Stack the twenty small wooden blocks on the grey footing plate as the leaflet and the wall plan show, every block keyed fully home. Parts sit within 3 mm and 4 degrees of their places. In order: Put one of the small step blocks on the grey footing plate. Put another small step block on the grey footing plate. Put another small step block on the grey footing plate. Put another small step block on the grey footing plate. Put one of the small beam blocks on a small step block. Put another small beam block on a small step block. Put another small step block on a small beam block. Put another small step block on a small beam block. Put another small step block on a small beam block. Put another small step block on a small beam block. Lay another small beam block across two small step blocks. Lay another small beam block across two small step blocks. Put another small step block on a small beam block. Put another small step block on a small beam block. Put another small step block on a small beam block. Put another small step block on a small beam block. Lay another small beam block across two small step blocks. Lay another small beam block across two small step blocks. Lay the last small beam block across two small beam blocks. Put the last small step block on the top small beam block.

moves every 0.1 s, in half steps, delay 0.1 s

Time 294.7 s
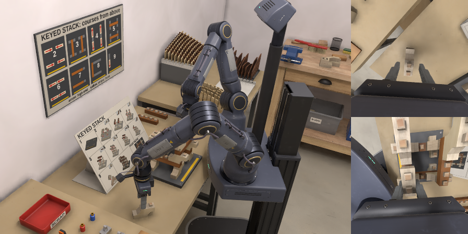C531 R530725594500600500410500543029e561619648 L484756509500600500471500596052e535641490

R508506501
R506504502
R504504501
R502504501
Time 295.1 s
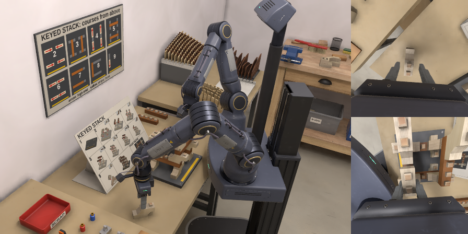C531 R531726594500600499410500543029e561619648 L484756509500600500471500596052e535641490

R502504501
R502504501
R502506501
R502506501
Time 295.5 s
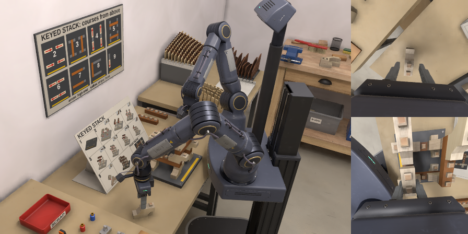C531 R531727594500600499410500543029e560619648 L484756509500600500471500596052e535641490

R502504501
R502504501
R502504501
R502504501
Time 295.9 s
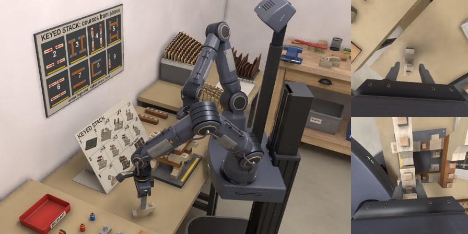C531 R531729594500600499410500543029e559620647 L484756509500600500471500596052e535641490

hold
R502502501
R502504501
R502504501
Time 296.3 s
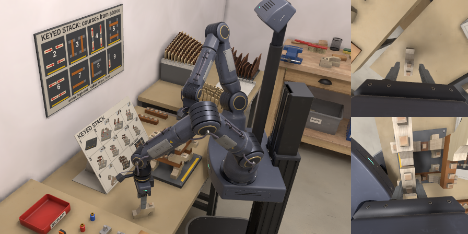C531 R531730594500600499410500543029e558620647 L484756509500600500471500596052e535641490

R502498501
hold
hold
hold
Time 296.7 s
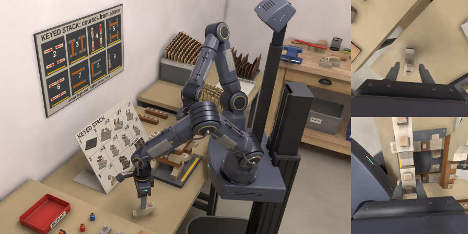C531 R531730594500600499410500543029e558620647 L484756509500600500471500596052e535641490

hold
R502500501
hold
R504500501
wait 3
R502502501500500500535
hold
hold
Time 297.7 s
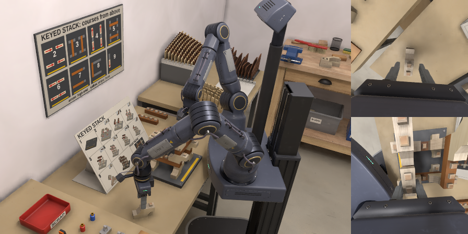C531 R531730594500600500410500543029e558620647 L484756509500600500471500596052e535641490

hold
hold
hold
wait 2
R501492503
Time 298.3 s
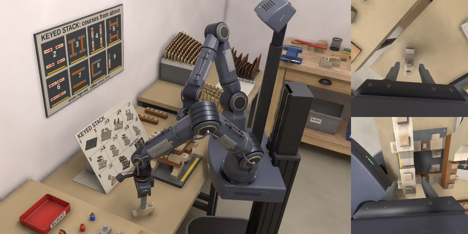C531 R531730594500600499410500543064e558620647 L484756509500600500471500596052e535641490

R501480503
R501462503500502500500
R500444506500506500500
R498442516501514498500
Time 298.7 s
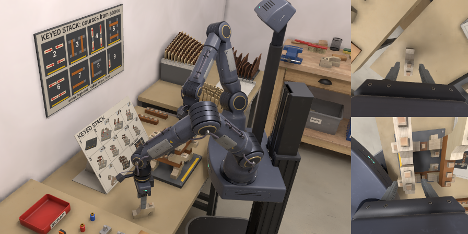C531 R531727594500600499410500543064e561619648 L484756509500600500471500596052e535641490

R491448529501524496500
R485466539501532496500
R481486542501536496500
R481498542502536494500
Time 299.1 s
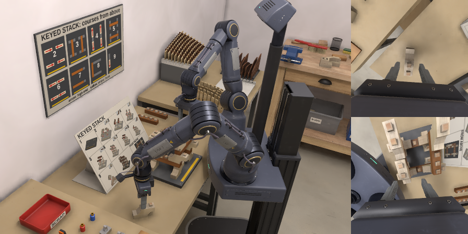C531 R529716598502600500416501555064e570618653 L484756509500600500471500596052e535641490

R484502541502536494500
R486500542501536496500
R486500542501536496500
R486500540504536495500
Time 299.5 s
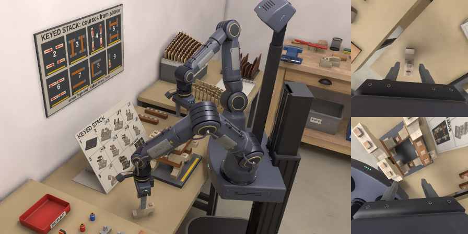C531 R524715609506600500438504578064e572618655 L484756509500600500471500596052e535641490

R485502539504536495500
R485502539501536496500
R486500540501534496500
R486498540501534496500
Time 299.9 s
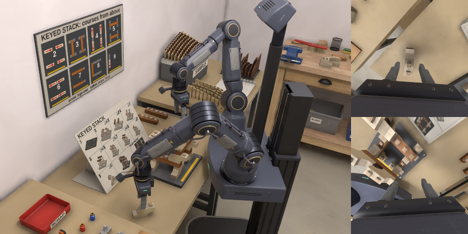C531 R521716616509600500459504591064e572618655 L484756509500600500471500596052e535641490

R486498540501536496500
R486500540502536494500
R485500539504536495500
R483500538503536497500
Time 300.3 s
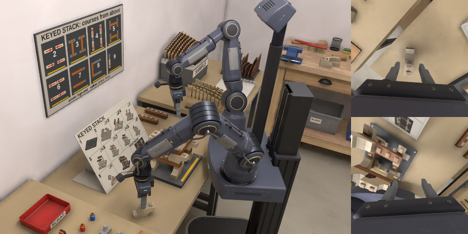C531 R517715626513599497488504599064e572619656 L484756509500600500471500596052e535641490

R485500539501536496500
R484502541501536496500
R482502540502536494500
R479502537500536496500
